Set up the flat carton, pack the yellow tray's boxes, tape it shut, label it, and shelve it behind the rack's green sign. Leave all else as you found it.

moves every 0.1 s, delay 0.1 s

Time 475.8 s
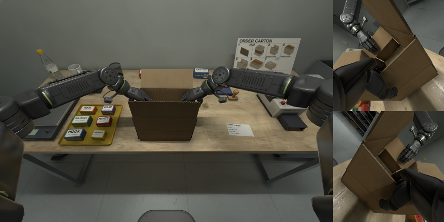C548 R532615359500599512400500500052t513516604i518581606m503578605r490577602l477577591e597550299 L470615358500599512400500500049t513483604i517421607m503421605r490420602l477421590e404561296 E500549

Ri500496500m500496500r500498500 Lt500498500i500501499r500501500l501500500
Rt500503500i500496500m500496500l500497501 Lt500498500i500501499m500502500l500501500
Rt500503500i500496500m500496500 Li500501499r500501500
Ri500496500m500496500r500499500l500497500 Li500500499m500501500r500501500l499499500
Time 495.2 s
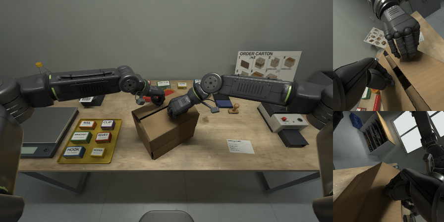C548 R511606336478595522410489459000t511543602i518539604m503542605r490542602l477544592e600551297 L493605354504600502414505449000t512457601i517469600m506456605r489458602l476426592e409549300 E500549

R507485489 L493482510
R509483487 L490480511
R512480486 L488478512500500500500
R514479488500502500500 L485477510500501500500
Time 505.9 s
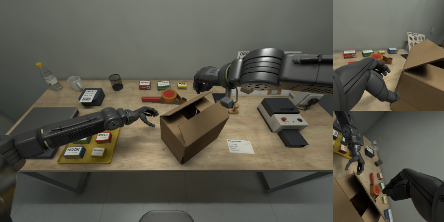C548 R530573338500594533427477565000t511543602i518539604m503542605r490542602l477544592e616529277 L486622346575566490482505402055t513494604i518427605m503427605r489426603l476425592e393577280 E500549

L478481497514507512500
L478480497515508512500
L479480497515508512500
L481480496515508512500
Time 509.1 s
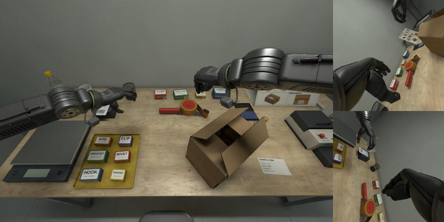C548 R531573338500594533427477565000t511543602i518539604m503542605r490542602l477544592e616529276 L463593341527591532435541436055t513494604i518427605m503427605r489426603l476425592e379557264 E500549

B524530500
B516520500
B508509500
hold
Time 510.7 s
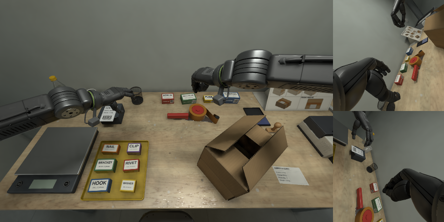C548 R529578345502596529435479573005t511534603i518551606m503554606r489556604l474558595e611530283 L463593341527591532435541436055t513494604i518427605m503427605r489426603l476425592e379557265 E500549

R496530531494518501500t501471501i499520499m500518499l501514498
R496533530495518501500t500486500i499509499m500509499r500509499l502509498
R496534530495518501500e472511528
R496534529495518501500i500502500l501503499
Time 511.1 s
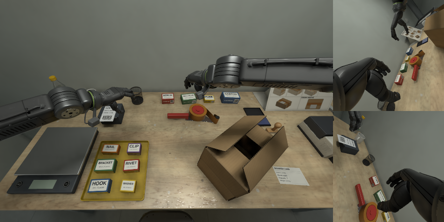C548 R528588355506598521451485586053t512506605i518572605m503572605r489573602l477574592e603533292 L463593341527591532435541436055t513494604i518427605m503427605r489426603l476425592e379557264 E500549

R497533528495519501500
R498533526495519501500
R500535524495518501500
R500537521495515501500e476519518
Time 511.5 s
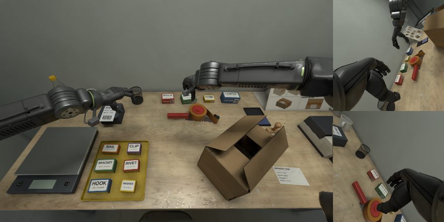C548 R527599364509599513470491595054t512506605i518573606m503572605r489573602l477575592e594538300 L463593341527591532435541436055t513494604i518427605m503427605r489426603l476425592e379557264 E500549

R500538520496513501500
R499540519497511501500
R499542518498510501500
R500544517498509501500e477526512
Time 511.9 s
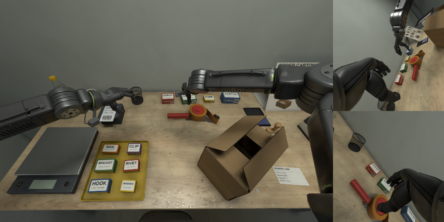C548 R526613370509599506483495598054t512506605i518573606m503572605r489573602l477575592e587545305 L463593341527591532435541436055t513494604i518427605m503427605r489426603l476425592e379557264 E500549

R500546516498509501500
R501547514497509501500
R500545513497509501500
R500539510498508500500
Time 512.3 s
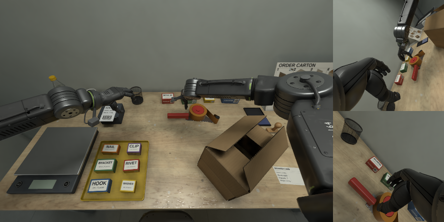C548 R526628376509600502494499600054t512506605i518573606m503572605r489573602l477575592e579554308 L463593341527591532435541436055t513494604i518427605m503427605r489426603l476425592e379557264 E500549

R500531507499506500500
R500520504500504500500
hold
hold
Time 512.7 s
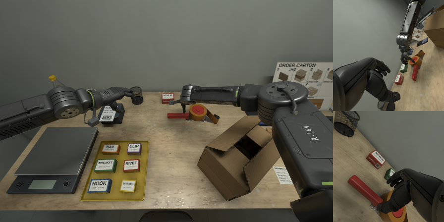C548 R526636378509600500499500600054t512506605i518573606m503572605r489573602l477575592e575560309 L463593341527591532435541436055t513494604i518427605m503427605r489426603l476425592e379557264 E500549

hold
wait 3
R502499499
hold
hold
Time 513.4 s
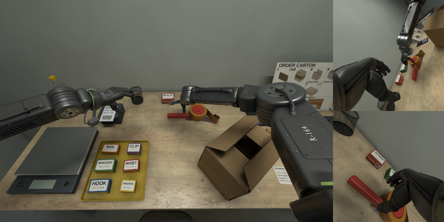C548 R526636378509600500499500600054t512506605i518573606m503572605r489573602l477575592e575560309 L463593341527591532435541436055t513494604i518427605m503427605r489426603l476425592e379557264 E500549

hold
R499507498500500501500t500502500i500498500m500497500r500497500l500497500e495503501
R498515498500500502500t500504500i500496500m500495500r500495500l500495500
R496524498500500503500
R496529498500500503500t500504500i500496500
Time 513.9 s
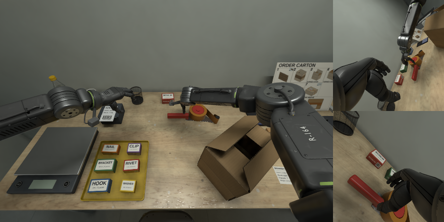C548 R526639378508600500499500600049t512508605i518570606m503569605r489570602l477571592e574562309 L463593341527591532435541436055t513494604i518427605m503427605r489426603l476425592e379557264 E500549

R497529498500500503500i500499500
R499527499501500503500t501511499i500494500m500497500
R500524499t500500499i500499500m500499500
R500521500t500499500m500501500
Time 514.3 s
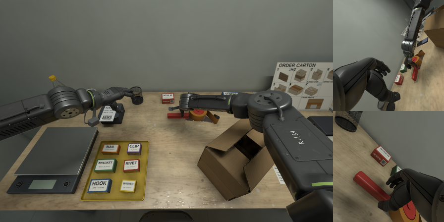C548 R524649378504600500499500600039t513514605i518566606m503566605r489569602l477570592e571569308 L463593341527591532435541436055t513494604i518427605m503427605r489426603l476425592e379557264 E500549

R500518499500500501500i500502500e489511499
R500516499m500501500
R500511499
R501508498
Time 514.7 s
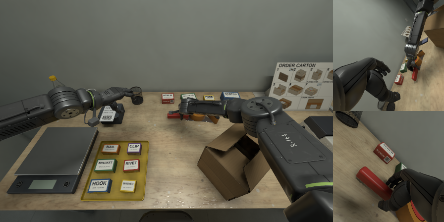C548 R524655378503600500499500600044t512511605i518567606m503568605r489569602l477570592e568573308 L463593341527591532435541436055t513494604i518427605m503427605r489426603l476425592e379557264 E500549

hold
hold
hold
hold
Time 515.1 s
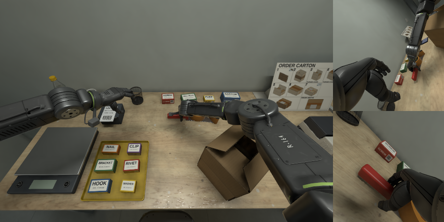C548 R524657378503600500499500600044t512511605i518567606m503568605r489569602l477570592e568573307 L463593341527591532435541436055t513494604i518427605m503427605r489426603l476425592e379557264 E500549

Rt500505500i500495500m500495500r500495500l500495500
hold
Rt500505500i500495500m500495500r500495500l500495500
Rt500505500i500494500m500495500r500495500l500495500
Rt500504500i500494500m500495500r500494500l500495500
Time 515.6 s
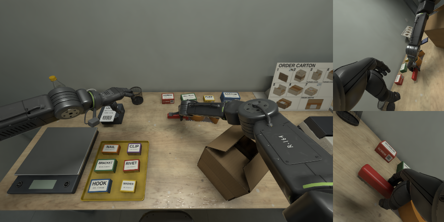C548 R524657378503600500499500600033t513516605i518561606m503562605r489563602l477564592e568573307 L463593341527591532435541436055t513494604i518427605m503427605r489426603l476425592e379557264 E500549

Rt500505500i500494500m500495500r500494500l500495500
Rt500505500i500493500m500495500r500494500l500495500
Rt500505500i500498500m500495500r500494500l500495500
Rt500505499m500495500r500494500l500495500
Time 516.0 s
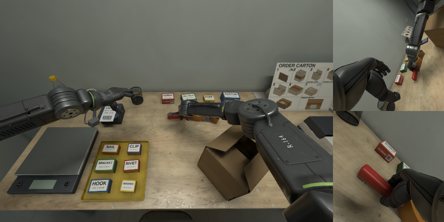C548 R524657378503600500499500600021t513522605i518555606m503556605r489555603l477558592e568573307 L463593341527591532435541436055t513494604i518427605m503427605r489426603l476425592e379557264 E500549

Rt500505499m500495500r500494500l500495500
Rt500506498i500494498m500499499r501498499l500494500
Rt502519494i499488496m500496498r501495498
Rt503530488i499483494m501494497r501494498l500498500
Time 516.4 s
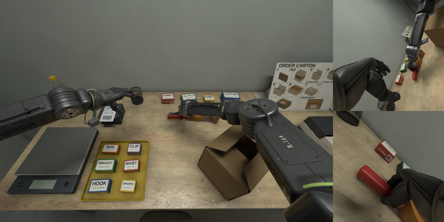C548 R524657378503600500499500600018t513522604i518553605m503554605r489553603l477553592e568573307 L463593341527591532435541436055t513494604i518427605m503427605r489426603l476425592e379557264 E500549

Rt504533486i499484494m501493497r500495498l501498499
Rt504532486m501493497l501497499
Ri500483494r501495498
Rl500499500
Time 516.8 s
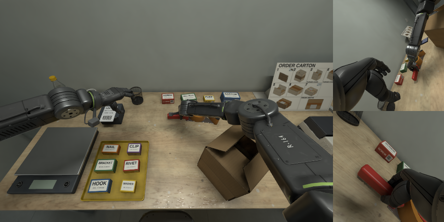C548 R524657378503600500499500600016t513524604i517553605m504553605r489553602l477552592e568573307 L463593341527591532435541436055t513494604i518427605m503427605r489426603l476425592e379557264 E500549

Rm500492497l500499500
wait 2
R501496499
R501493498
R502488498
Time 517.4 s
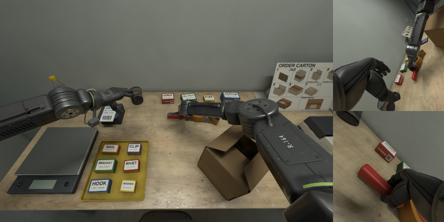C548 R524656378503600500499500600016t514524604i519553606m504553605r490553602l477553592e568573307 L463593341527591532435541436055t513494604i518427605m503427605r489426603l476425592e379557264 E500549

R502484497t501530486i498482493l501498499
R502482498
R501481498
R501484498
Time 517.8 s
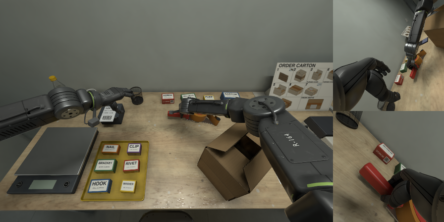C548 R524652377503600500499500600016t514525604i517553606m504554605r490553602l477553591e571570308 L463593341527591532435541436055t513494604i518427605m503427605r489426603l476425592e379557264 E500549

R500486498
R500490498
hold
hold
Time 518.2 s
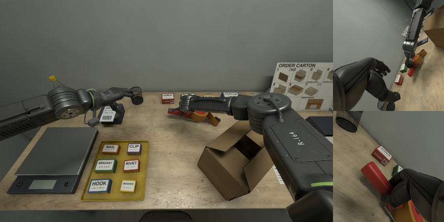C548 R524648377503600500499500600016t514525604i517554606m504554605r490553602l477553591e572568308 L463593341527591532435541436055t513494604i518427605m503427605r489426603l476425592e379557264 E500549

hold
L503504505498499498500
L505510512495497495500
R501498499501500499500 L508517521492496491500
L510521527490494488500
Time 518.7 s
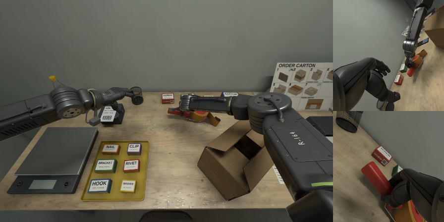C548 R524648377503600500499500600016t514525604i517554606m504554605r490553602l477553591e572568308 L464595343529591529437541434055t513495604i518427605m503427605r489426603l476425592e380559267 E500549

L512524530489494486500
Rt500529487i500481492r500495498l501499500 L514524531488493486500
L515524530488493486500
L515524528488493486500
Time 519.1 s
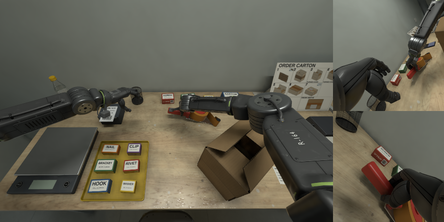C548 R524648377503600500499500600016t514525604i518554606m504554605r490553602l477553592e572568308 L468603353542589519448541425055t513494604i518427605m503427605r489426603l476425592e386563276 E500549

L514523526488492486500
L514523524488492486500
L514522523488492486500
L515521522488493486500
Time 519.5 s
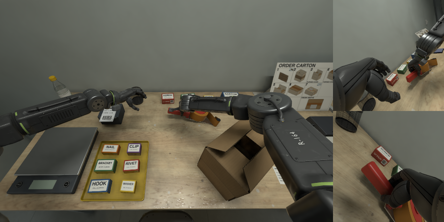C548 R524648377503600500499500600016t514525604i518553606m504554605r490553602l478553592e572568308 L473611362554583511461536415055t513494604i518427605m503427605r489426603l476425592e393569283 E500549

L515520521488493486500
L516521520488493486500
L516521517488492485500
L517520515488492485500
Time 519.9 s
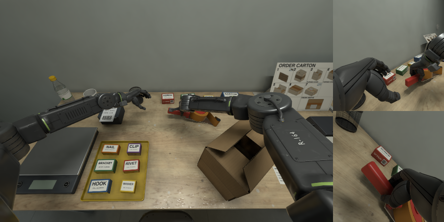C548 R524648377503600500499500600016t514525604i518553606m504554605r490553602l478553592e572568308 L478618369567575504473529408055t513494604i518427605m503427605r489426603l476425592e400578287 E500549

L518520513488492485500
L519520512488493486500
L520521511488493486500
L521522510488493486500
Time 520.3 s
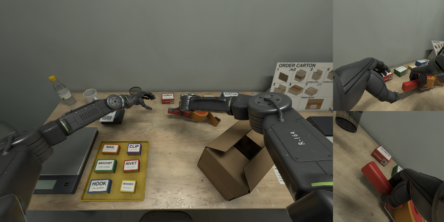C548 R524648377503600500499500600016t514525604i518553606m504554605r490553602l478553592e572568308 L484624374578563500484519403055t513494604i518427605m503427605r489426603l476425592e409587289 E500549

L520521508487492486500
L520521506487492486500
L519520504487492486500
L520520502489493486500
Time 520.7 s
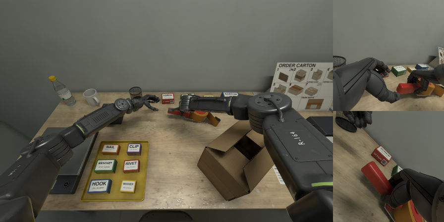C548 R524648377503600500499500600016t514525604i518554606m504554605r490553602l478553592e572568308 L491631377587549498495506400055t513494604i518427605m503427605r489426603l476425592e419595290 E500549

L521518500492495490500
L522517498
Rt499528488m500491496 L523516498e525508504
L523515498
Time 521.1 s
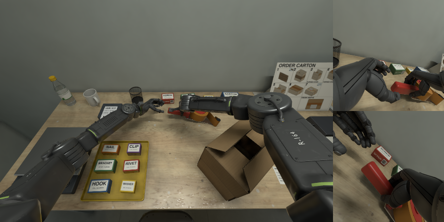C548 R524648377503600500499500600016t514525604i518553606m504554605r490553602l478553592e572568308 L498637378592539499500497400055t513494604i518427605m503427605r489426603l476425592e427600290 E500549

L524515498
L523514498
L520511498
L516508498
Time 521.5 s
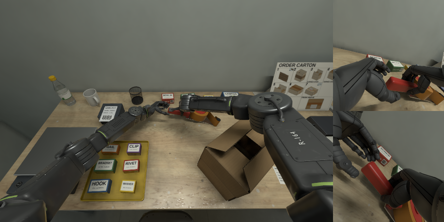C548 R524648377503600500499500600016t514525604i518553605m503553605r490553602l478553592e572568308 L505642378592539499500497400055t513494604i518427605m503427605r489426603l476425592e435602291 E500549

L509504498
hold
L501500498
hold
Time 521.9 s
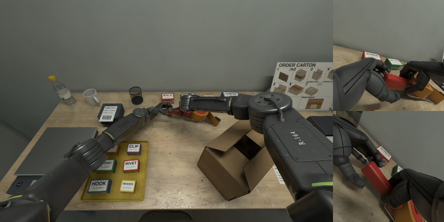C548 R524648377503600500499500600016t513525604i518553605m503553605r490553602l478553592e572568308 L508644378592539499500497400055t513494604i518427605m503427605r489426603l476425592e438602291 E500549

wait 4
L499497498
hold
hold
hold
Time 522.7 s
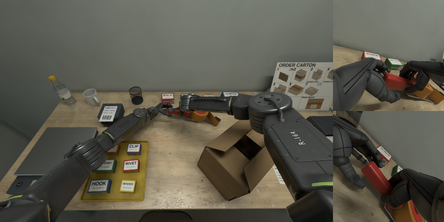C548 R524648377503600500499500600016t513525604i518553605m503553605r490553602l478553592e572568308 L508644378592539499500497400055t513494604i518427605m503427605r489426603l476425592e438602291 E500549

Lt500497500i500502500m500503500r500502500l500502500
Lt500494500i500505500m500505500r500504500l500504500
Lm500505500r500504500l500504500
Lt500495500i500505500m500505500r500504500l500501499
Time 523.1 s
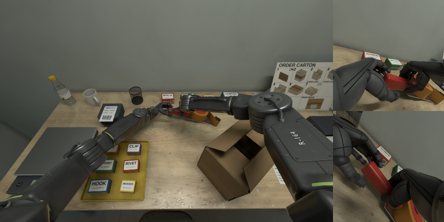C548 R524648377503600500499500600016t513525604i518553605m503553605r490553602l478553592e572568308 L508644378592539499500497400046t513490604i518431605m503431605r489430603l477431593e438602291 E500549

Lt500496500i500505500m500505500r500505500l500499498
Lt500496500i500505500m500505500r500505500
Lt500496500i500505500m500505500r500505500l500493498
Lt500496500i500505500m500505500r500506500
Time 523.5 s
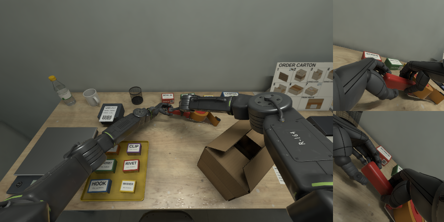C548 R524648377503600500499500600016t513525604i518553605m503553605r490553602l478553592e572568308 L508644378592539499500497400036t513486604i518437606m503437605r489435603l477429592e438602291 E500549

Lt500496500i500506500m500505500r500506499
Lt500496500i500506500m500505500r500506499
Lt500496500i500506500m500505500r500506500
Lt500496500i500501500m500505500
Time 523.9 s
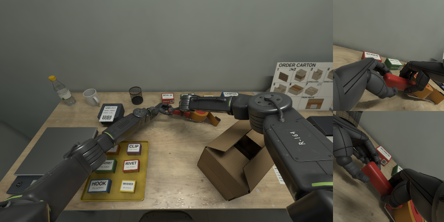C548 R524648377503600500499500600016t513524604i518553605m503553605r490553602l478553592e572568308 L508644378592539499500497400026t513481604i518443606m503442606r489442602l477424591e438602291 E500549

Lt500496500m500506500r500505500
Lt500496500m500500499r500506500
Lt500496500r500506500
Lt500496500m500499499r500500499
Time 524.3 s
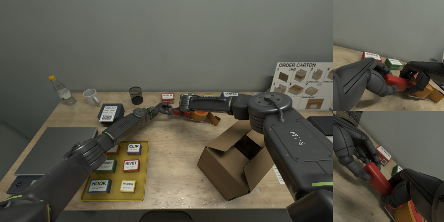C548 R524648377503600500499500600016t513524604i518553605m503553605r490553602l478553592e572568308 L508644378592539499500497400021t513477605i518443606m503444605r489447603l477424591e438602291 E500549

Lt500496499i499504499m500502500r500503499l500501500
Lt501485495i499510497m500506499r501504498
Lt502474489i499516495m500509497l500502501
Lt502478491i500512496m500507497
hold
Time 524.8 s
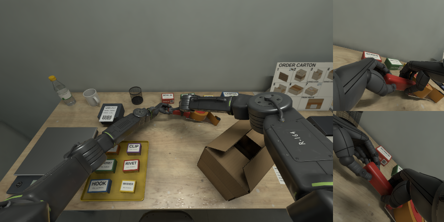C548 R524648377503600500499500600016t513524604i518553605m503553605r490553602l478554592e572568308 L508644378592539499500497400016t513474604i517445605m503445605r490446602l477426592e438602291 E500549

Lt502477490i500513496m501507497
Lt502474489i499515495m501508497r500505498
Lt502473488m501509497
Lt501480492i499512496m500507497r500504499l500499500e506503498
Rt499529488r500496499l499498500 Le509506496
Lt502476489i500514495m500508497e511508494
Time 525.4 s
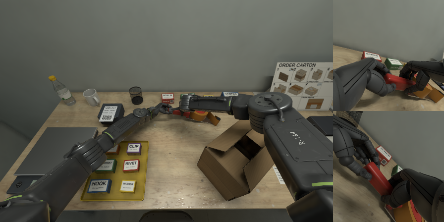C548 R524648377503600500499500600016t513524604i518553605m503553605r490553602l478554592e572568308 L508644378592539499500497400016t514474604i517445605m503445605r489447602l477426592e439603290 E500549

R498493499501500501500 L499492498500500501500t502473488i500515495m501509497r501505498
R496485499501500503500l500497499 L497484497500500503500t501478491i500512496m501507497r501504499e489497500
R492475499502500506500e506487501 L494471497501499506500t501482493i499511497m500506498
R488466498502500509500 L491462496501500509500t501480492
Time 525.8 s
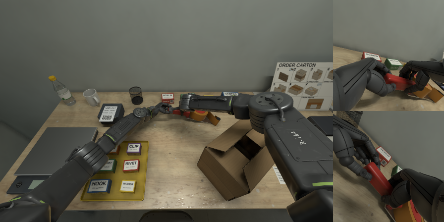C548 R523646377501600500499500600016t512524604i518553605m503553605r489553603l476553592e573566308 L508641377591541499500497400016t514474604i518445605m504445605r490447602l477426592e435603289 E500549

R484461496502500510500 L488456494502500510500t501477491i499513496m500508498
R482460494502500511500 L485455493501500511500t502474489i499514495m501508497r500504499e458458516
R481460494502500511500 L483457492501500511500t502473488i499516495m501509497
R480462493502500511500 L482460491501500511500i499515494r500504499
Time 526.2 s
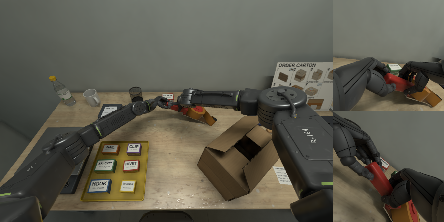C548 R518635376490599502500498600016t512524604i518553605m503553605r489553603l476553592e578561307 L504628377586551500501500400016t514474604i518445605m504446605r490448602l477426592e421590294 E500549

R479465493502500511500r501495498l502498500e504488500 L480462490501500511500
R477467492501500511500 L479463489500500510500
R475468492501500510500 L477464488500500510500
R473469490500500510500 L476465486499501510500
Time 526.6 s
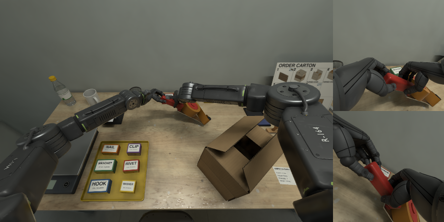C548 R510625374477597503500497600016t512524604i518552605m503553605r490553602l477553592e579558307 L497616374579561501501501400016t514474604i517445605m504446605r489450602l477426592e412583293 E500549

R471469489500500510500 L474466485499501511500
R469471488500500510500t501530487i498483493m501492495 L473467484499501511500
R468472487501500510500e492495503 L471469484499500510500
R467473486501500510500 L470470485499500510500
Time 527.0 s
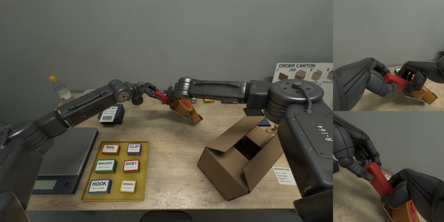C548 R500616371466594503500497600016t511523605i517551605m504552605r490553602l477553592e578557308 L488605370571570501501501400016t514474604i517445605m504445605r489451602l477426592e404576291 E500549

R467474486501500510500 L469471486499501510500t500474488i500516495m500510496
R467475487500500510500t503531487m500493497r500496499 L468472487499501510500
R467477487500500510500e487499504 L467473488500501510500e481475491
R467479487500500510500 L467474487499500510500
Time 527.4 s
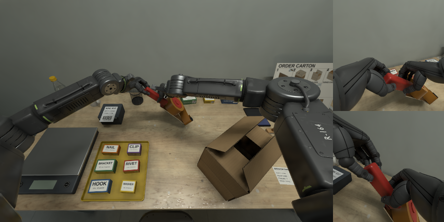C548 R489608367456590503500496600016t511523605i516551605m504552604r490553602l477553592e575556309 L478596366563578501501500400016t514474604i518445605m504445605r489451602l477426592e397569287 E500549

R466480486500499510500 L468475487499499510500
R466480486500498510500e484501504 L468474487499498510500e485477489
R466481486500498510500 L469475487499498510500
R467481487499498510500 L468476487499498510500
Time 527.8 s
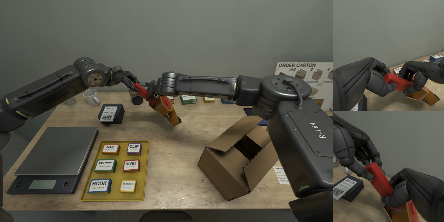C548 R477601363446584502499497600016t512523605i516552605m504552604r489552602l477552592e570555310 L467588363554584501502500400016t514474604i518445605m504445605r489451602l477426592e391560283 E500549

R466482487499498510500 L468477487499498510500
R465483487499498510500e479503503 L467478487500497510500
R464484487500498509500 L467479487500497510500
R464484486500498509500 L467480486500497510500
